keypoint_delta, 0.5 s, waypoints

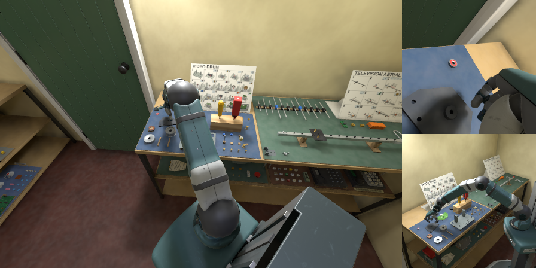R -202 700 761, 4 99 -11, -34 12 93, 29, tips 16 16 109, 16 75 108, 6 43 74. Base. Head -43 49. Camera 735, 0 75 66, 100 0 0

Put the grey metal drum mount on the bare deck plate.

R495505490489508535494496520t500507498i500496500m500501500 B500500500
